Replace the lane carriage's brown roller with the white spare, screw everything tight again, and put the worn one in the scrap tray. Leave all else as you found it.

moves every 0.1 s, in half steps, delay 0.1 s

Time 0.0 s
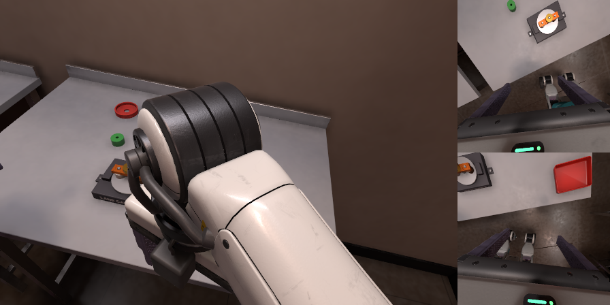C545 R497595280500600500588500452128e534539216 L403584320500600500588500452128e335528290

hold
B504500505
B513500519
B525501537
B536502552
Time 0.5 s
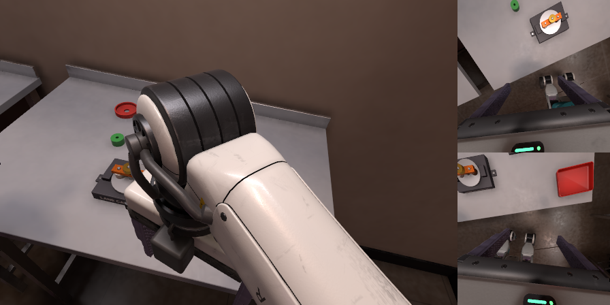C545 R495595286500600501590500455128e535539220 L400584322500600500590500456128e334528290

R498502505 L497502503 B543502560
B544502562
B540502559
B533502549
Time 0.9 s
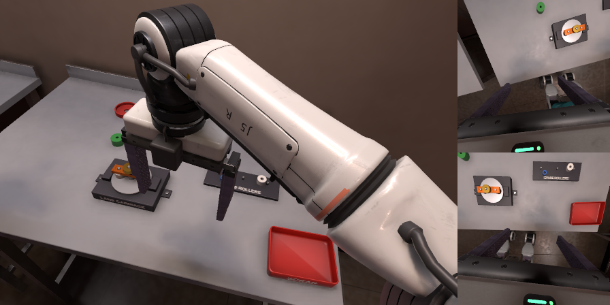C545 R487596316500600500596500472128e537539257 L386584335500600500596500472128e327528291

L499500498 B523501534
B511500516
R503498497 L504498498
hold
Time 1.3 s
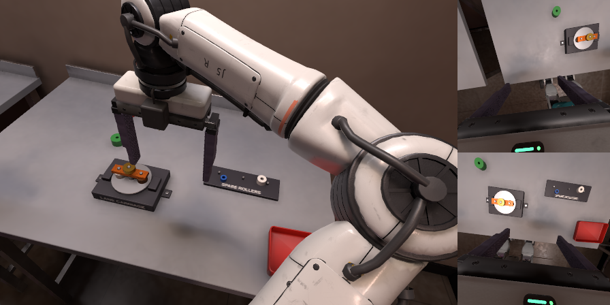C545 R480596330500600500598500481128e536539280 L379584340500600500598500481128e323528290

hold
hold
hold
hold
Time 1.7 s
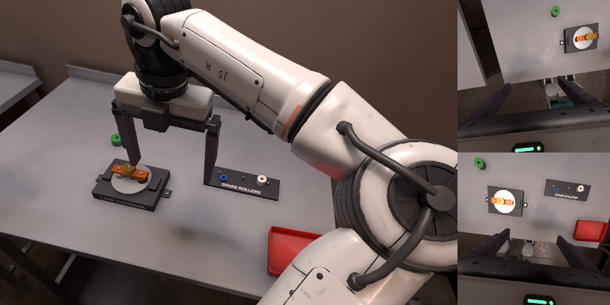C545 R481595329500600500598500481128e536539279 L379584339500600500598500481128e324528290

R482514514500516500460
R463530530500532500460
R443544545500538500460
R433550553500540500500
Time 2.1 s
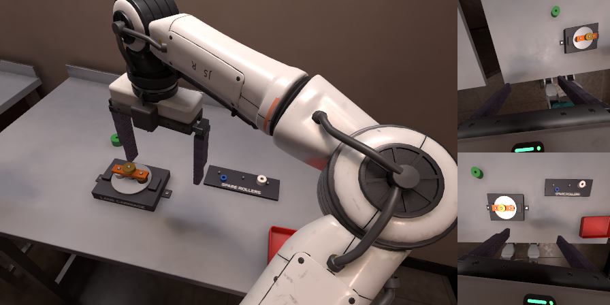C545 R475600333500600500594500465128e532539282 L379584339500600500598500481128e324528290

R429556559500538500500e429508553
R427558560503538501460
R427558560503538501460
R432556556503538501477
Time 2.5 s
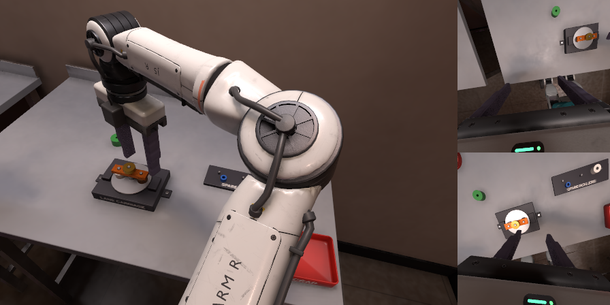C545 R460612346500600499580499439057e517542294 L379584339500600500598500481128e324528290

R445548544503538501500
R463538530503538501500
R481524516503530501500
R494516507503522501500
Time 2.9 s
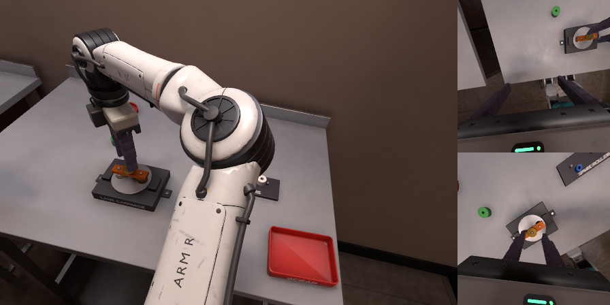C545 R449622354500600499559499420044e503548302 L379584339500600500598500481128e324528290

R499508503
hold
R500500500500500500500
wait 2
R500508500500516500500
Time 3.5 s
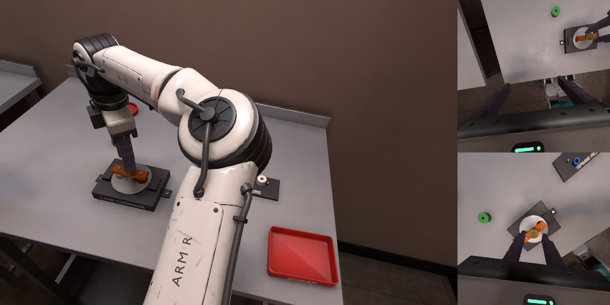C545 R449623355500600500553500415044e503548302 L379584339500600500598500481128e324528290

R500516500500532500500
R500516500500538500500
R500512500500544500495e492490497
R500508500500568500500
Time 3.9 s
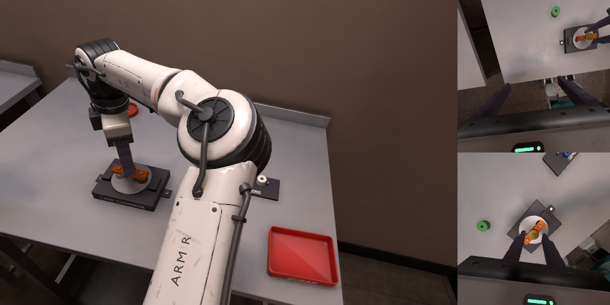C545 R449626355500600500536500407044e502548303 L379584339500600500598500481128e324528290

R498504501500594500500
R500502500500606500500
R500500500500610500500
R500502500500610500500e483476490
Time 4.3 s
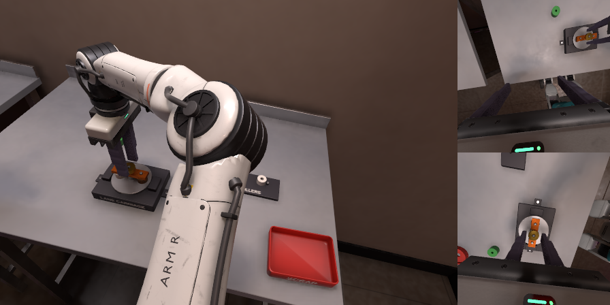C545 R449627355500600500473500404039e500545302 L379584339500600500598500481128e324528290

R500502500502608499500
R500502500502608499500
R500502500500610500500
R500502500500610500500e490494497
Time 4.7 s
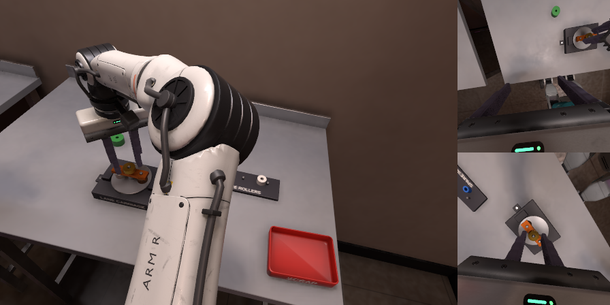C545 R449627355500600500411500455039e496540299 L379584339500600500598500481128e324528290

R500502500500608500500e503502501
R500504500500608500500e503504501
R500502500500610500500e500500500
R500502500500610500500e500500500
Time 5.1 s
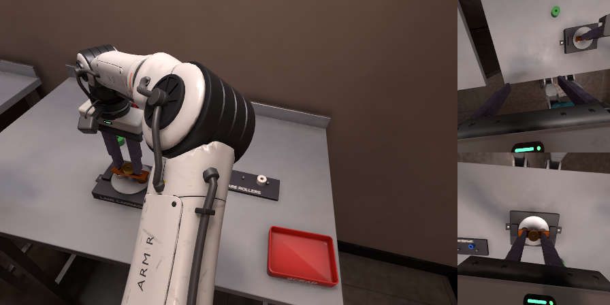C545 R449628355500600500407500536039e495540299 L379584339500600500598500481128e324528290

R500502500500608500500e497498499
R500502500500608500500e500502500
R500502500500608500500
R500504500500610500500e498500501
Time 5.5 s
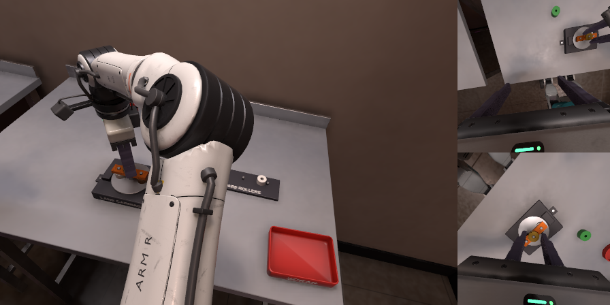C545 R449628355500600500463500593039e495540299 L379584339500600500598500481128e324528290

R500502500500602500500
R502502499500562500500
R500500500500522500500
hold
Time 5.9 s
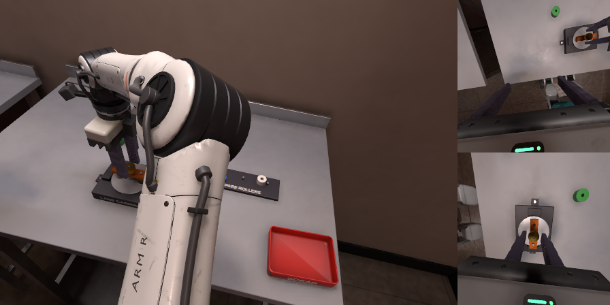C545 R449629355500600500530500595039e494539299 L379584339500600500598500481128e324528290

R500500500500500500481
R500500500
hold
hold
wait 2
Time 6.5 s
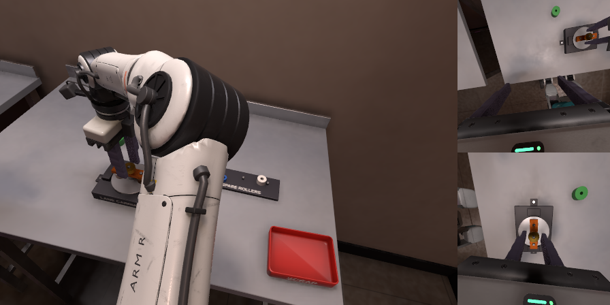C545 R449629355500600500532500595039e494539299 L379584339500600500598500481128e324528290

hold
hold
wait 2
R500500500500454500500
R500500500500406500500
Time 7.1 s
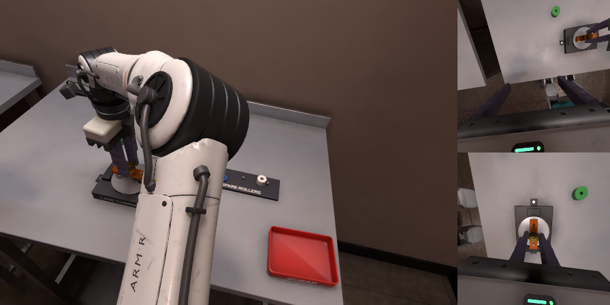C545 R449629355500600500528500596029e494539299 L379584339500600500598500481128e324528290

R500500500500390500500
R500500500500390500500
R500500500500392500500
R500500500500392500500
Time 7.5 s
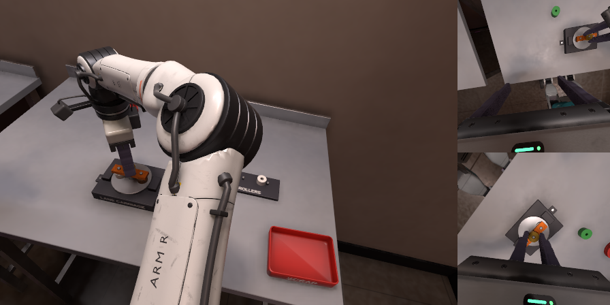C545 R449629355500600500448500586029e498543301 L379584339500600500598500481128e324528290

R500500500500390500500
R500500500500390500500
R500500500500390500500
R500500500500390500500
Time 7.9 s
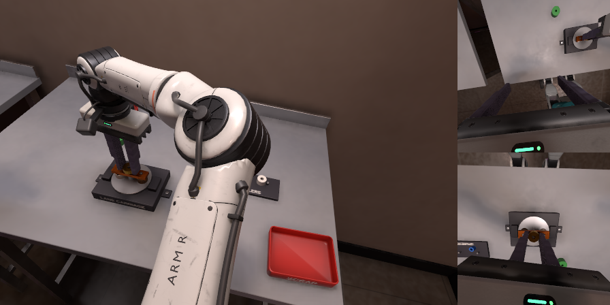C545 R449629355500600500402500519029e502548303 L379584339500600500598500481128e324528290

R500500500500390500500e507516506
R498500501500390500500
R498500501500390500500
R498500501500390500500
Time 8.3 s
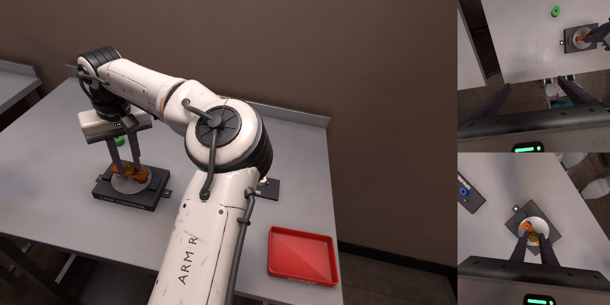C545 R449629355500600500420500440029e504552304 L379584339500600500598500481128e324528290

R498500501500390500500
R498500501500390500500e502512504
R498500501500390500500
R498500501500390500500
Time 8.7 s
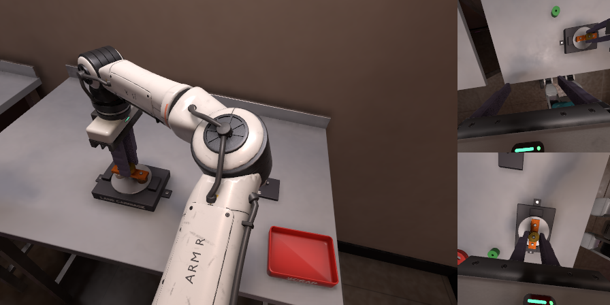C545 R449629355500600500490500400029e505556305 L379584339500600500598500481128e324528290

R497500499500390500500
R497500499500390500500
R497500499500390500500
R497500499500390500500
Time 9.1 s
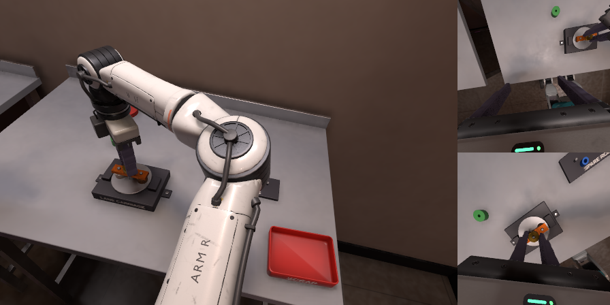C545 R449629355500600500567500426029e506559306 L379584339500600500598500481128e324528290

R499500498500390500500e503504501
R499500498500390500500
R499500498500390500500
R499500498499396498510
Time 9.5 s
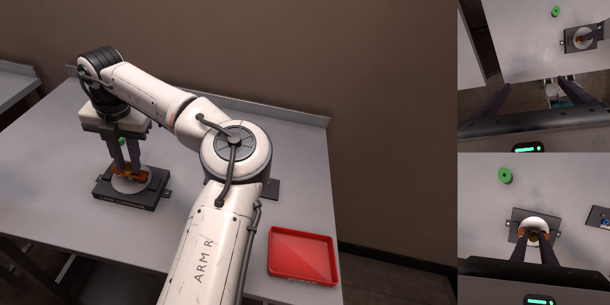C545 R449629355500600501599500489029e507561306 L379584339500600500598500481128e324528290

R499500498499428498500
R499500498500464500500
R499500498500486500500
hold
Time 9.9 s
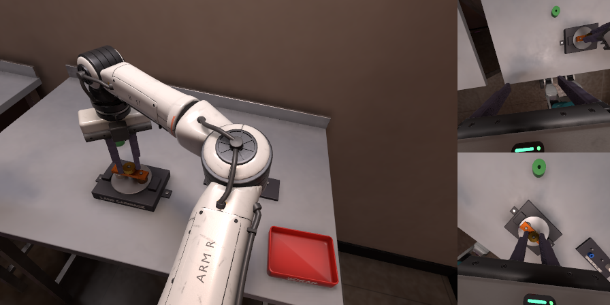C545 R449629355500600501590500544037e507563307 L379584339500600500598500481128e324528290

hold
hold
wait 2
R500500500500546500500
R500500500500592500500
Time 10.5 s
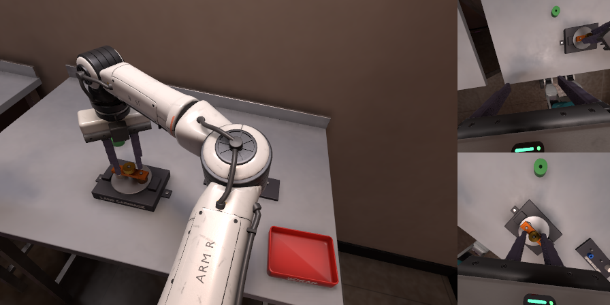C545 R449629355500600500591500540039e507563307 L379584339500600500598500481128e324528290

R501500502500610500500
R500500500500610500500e497484497
R500500500500610500500
R500500500500610500500
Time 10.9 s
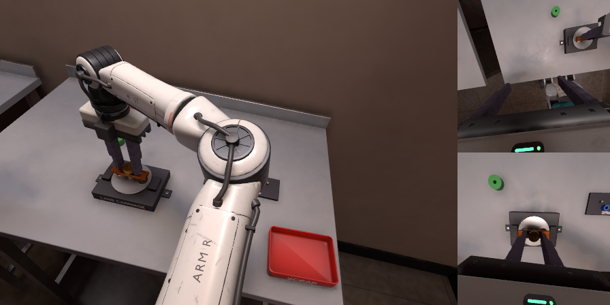C545 R449629355501600500592500461039e506561306 L379584339500600500598500481128e324528290

R500500500501610502500
R500500500501610502500
R500500500500610500500e495480493
R500500500500610500500
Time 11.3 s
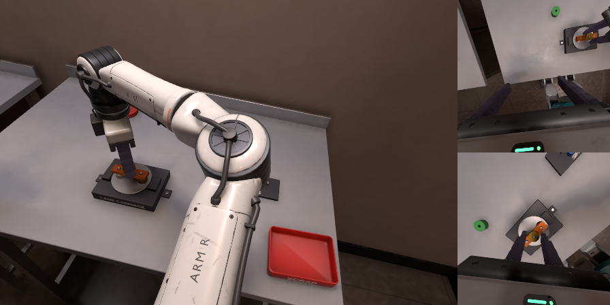C545 R449629355500600500542500409039e506559306 L379584339500600500598500481128e324528290

R500498500500610500500
R499500498501608502500
R500500500500608500500
R500500500500610500500
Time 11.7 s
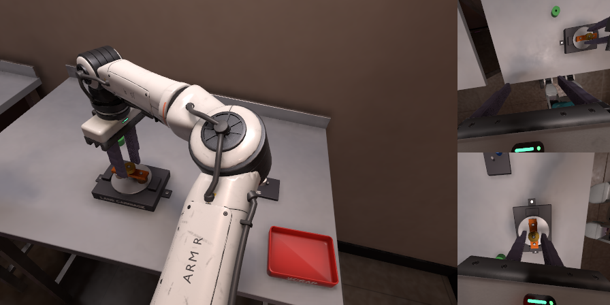C545 R449629355500600500452500412039e505555305 L379584339500600500598500481128e324528290

R500500500500610500500
R500500500500610500500e493478492
R500500500500610500500
R500498500500610500500
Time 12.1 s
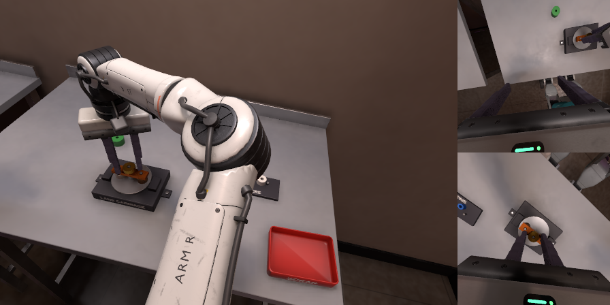C545 R449629355500600500403500477039e503551304 L379584339500600500598500481128e324528290

R500500500500610500500
R500500500502610499500
R500500500500610500500e485476491
R500500500500610500500
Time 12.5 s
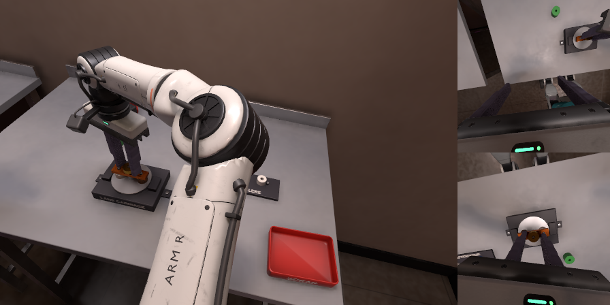C545 R449629355500600500418500557039e501547302 L379584339500600500598500481128e324528290

R500500500500608500500
R500500500500608500500
R500498500500610500500
R500500500500604500481
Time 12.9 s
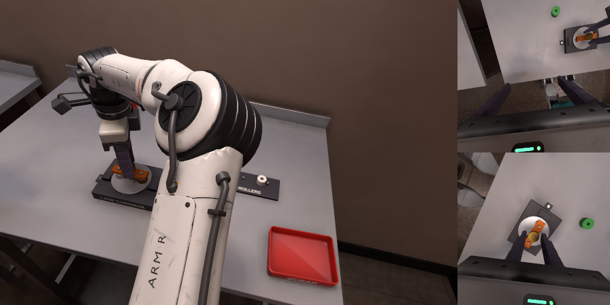C545 R449629355500600500486500599039e498542300 L379584339500600500598500481128e324528290

R500500500500572500500
hold
R500500500500466500500
R500500500500414500500
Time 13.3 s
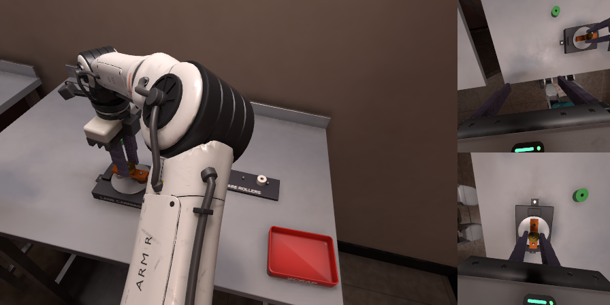C545 R449629355500600500525500597029e495540299 L379584339500600500598500481128e324528290

R500500500500394500500
R500500500500390500500
R500500500500390500500e512518508
R500500500500390500500
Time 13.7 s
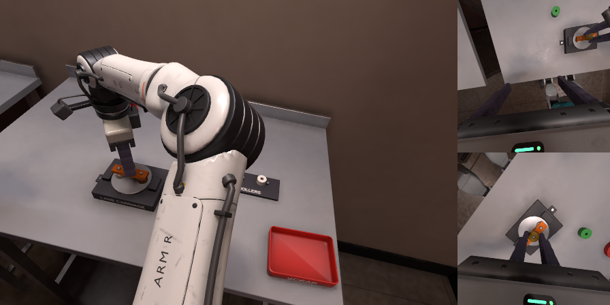C545 R449629355500600500448500586029e499544301 L379584339500600500598500481128e324528290

R500500500500390500500
R500500500500390500500
R500500500500390500500
R500500500500390500500
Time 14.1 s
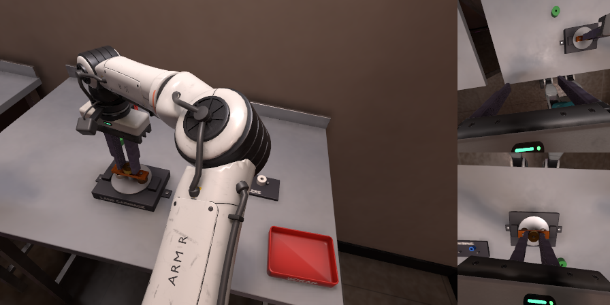C545 R449628355500600501402500519029e502548303 L379584339500600500598500481128e324528290

R500500500500390500500
R500500500499390498500e502514506
R500500500499390498500
R498500501500390500500
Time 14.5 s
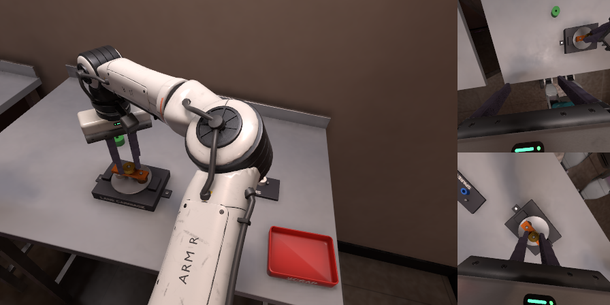C545 R449628355500600500420500440029e504552304 L379584339500600500598500481128e324528290

R498500501500390500500
R498500501500390500500
R498500501500390500500
R500500500500390500500e503510503
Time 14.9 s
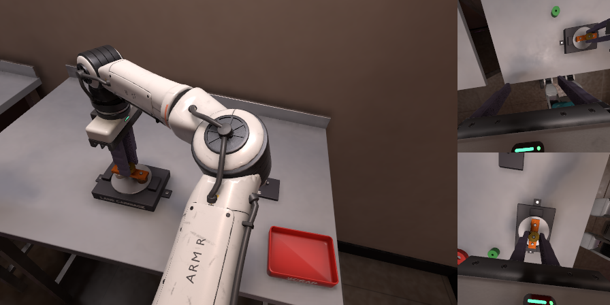C545 R449628355500600500491500400029e505556305 L379584339500600500598500481128e324528290

R500500500500390500500
R499500498500390500500
R499500498500390500500
R499500498500390500500
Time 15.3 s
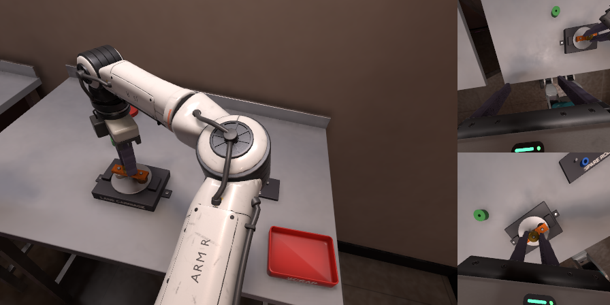C545 R449628355500600500567500426029e506559306 L379584339500600500598500481128e324528290

R499500498500390500500
R499500498498390501500
R499500498498390501500e499506503
R499500498500396500511
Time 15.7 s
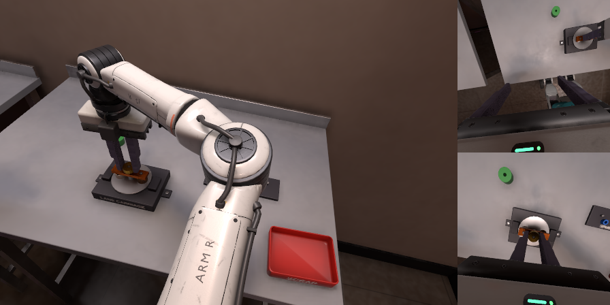C545 R449628355500600500600500500029e507562307 L379584339500600500598500481128e324528290

R499500498500428500500
R500500500500464500500
hold
R500500500500498500500
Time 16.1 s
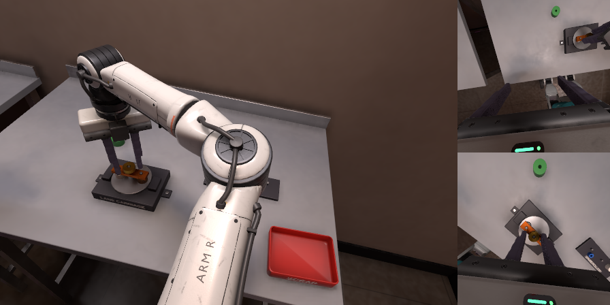C545 R449628355500600500590500544040e507563307 L379584339500600500598500481128e324528290

hold
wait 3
R500500500500546500500
R500500500500592500500
R500500500500608500500
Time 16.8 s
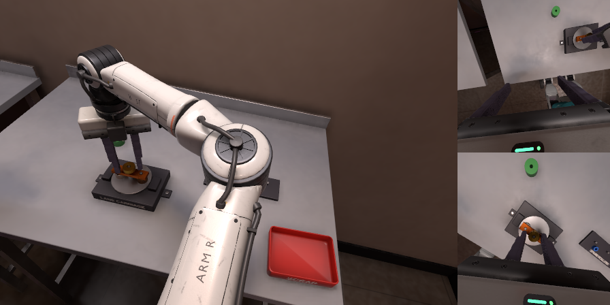C545 R449628355500600500598500522040e507563307 L379584339500600500598500481128e324528290

R500500500500610500500
R500500500500610500500e495486498
R500500500500610500500
R500500500500610500500
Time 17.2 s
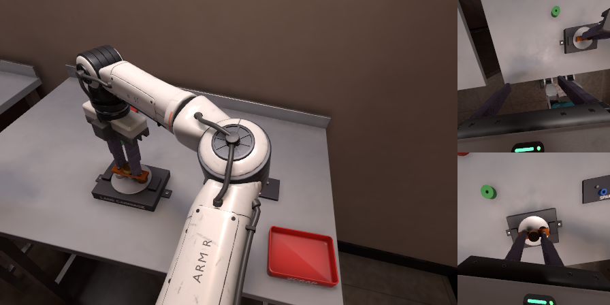C545 R449628355500600500582500443040e506561306 L379584339500600500598500481128e324528290

R500500500500610500500
R500500500500610500500e496482495
R500500500500610500500
R500498500501610502500
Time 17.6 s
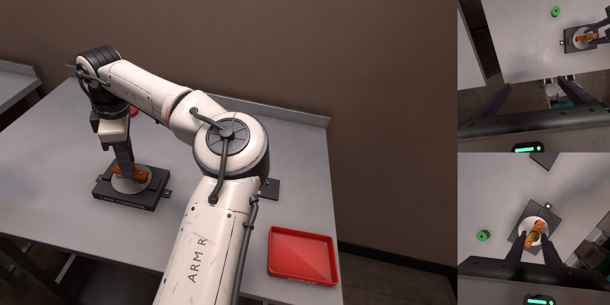C545 R449628355500600500512500401040e505558306 L379584339500600500598500481128e324528290

R500500500501610502500
R500500500500610500500
R500500500500610500500e490480496
R500500500500610500500
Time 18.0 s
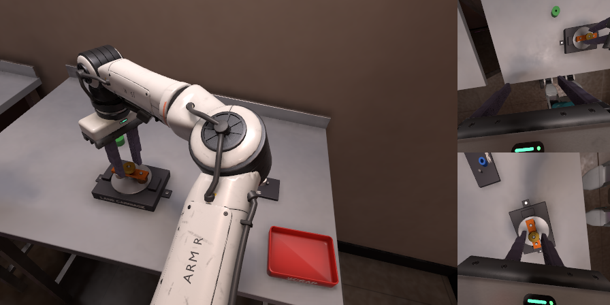C545 R449628355500600500435500424040e505555305 L379584339500600500598500481128e324528290

R500500500500610500500
R500500500500610500500
R500498500500608500500
R500500500500608500500e488476492
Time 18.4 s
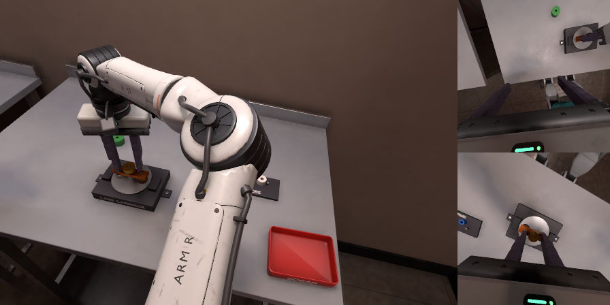C545 R449628355500600500400500498040e503551304 L379584339500600500598500481128e324528290

R500500500500610500500
R500500500500610500500
R500500500500610500500
R500500500500610500500
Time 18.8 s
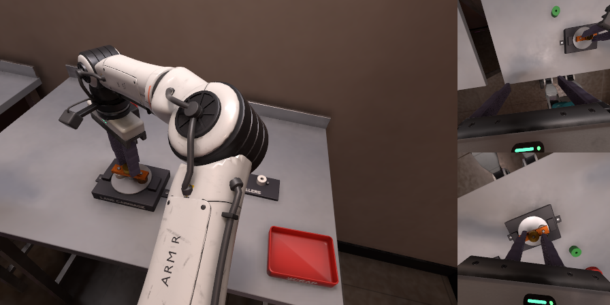C545 R449628355500600500431500572040e500546302 L379584339500600500598500481128e324528290

R499500498500610500500
R500500500500610500500
R500500500499602498480
R500498500500570500500
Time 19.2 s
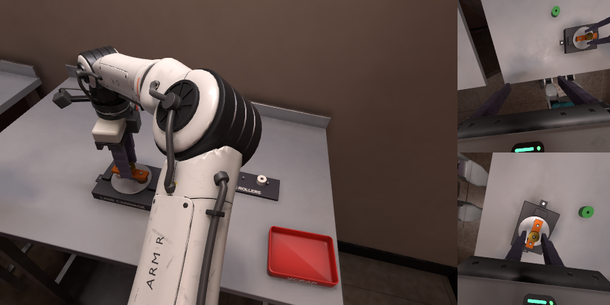C545 R449628355500600500507500600040e497542300 L379584339500600500598500481128e324528290

R500500500500528500500
R503500501500468500500
R500500500500416500500
R500500500500392500500e514516507
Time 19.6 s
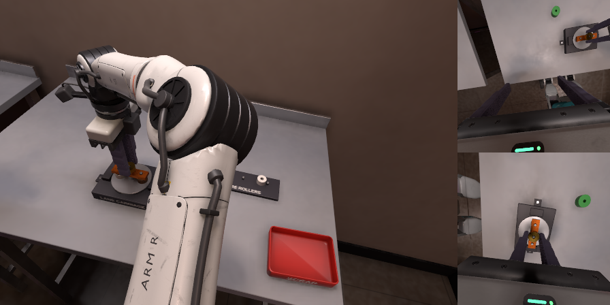C545 R449628355500600500509500600029e496541300 L379584339500600500598500481128e324528290

R500500500500390500500
R500500500500390500500
R500500500500390500500
R500500500500390500500
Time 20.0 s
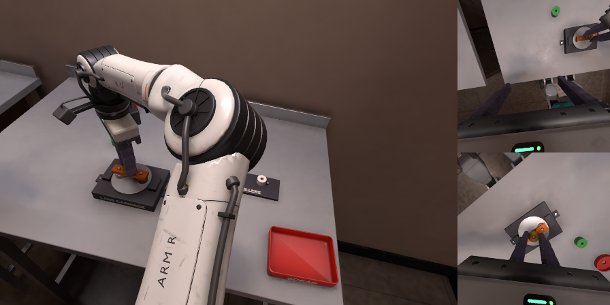C545 R449628355500600500432500573029e500545301 L379584339500600500598500481128e324528290

R500500500500390500500
R500500500500390500500
R500500500500390500500
R500500500500390500500
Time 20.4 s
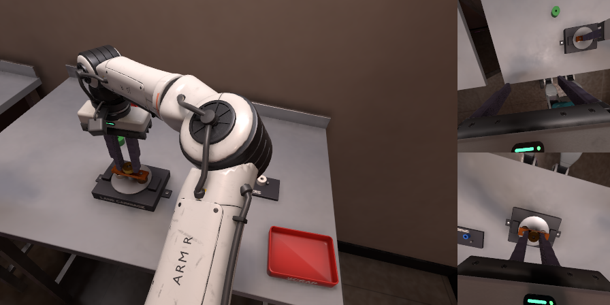C545 R449628355500600500400500499029e503550303 L379584339500600500598500481128e324528290

R500500500500390500500e502512506
R498500501500390500500
R498500501500390500500
R498500501500390500500
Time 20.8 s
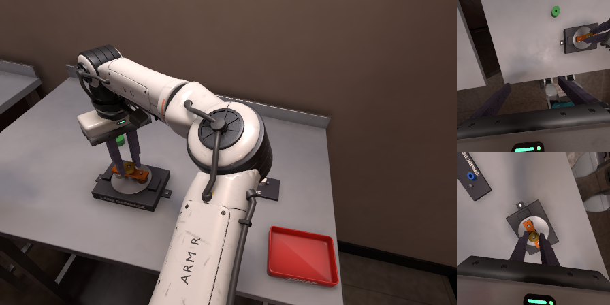C545 R449628355500600500434500425029e504553304 L379584339500600500598500481128e324528290

R498500501500390500500
R498500501500390500500
R498500501500390500500
R498500501500390500500
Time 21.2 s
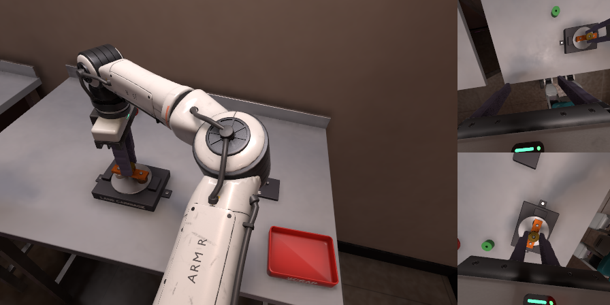C545 R449628355500600500511500401029e505557305 L379584339500600500598500481128e324528290

R497500499500390500500e503508501
R497500499500390500500
R497500499500390500500
R499500498500390500500
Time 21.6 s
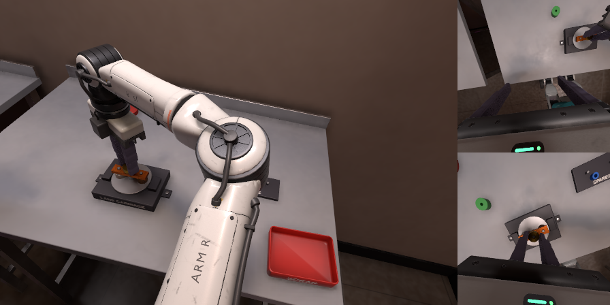C545 R449628355500600500581500441029e506560306 L379584339500600500598500481128e324528290

R499500498498390501500
R499500498498390501500
R499500498500396500510e501504502
R499500498500428500500
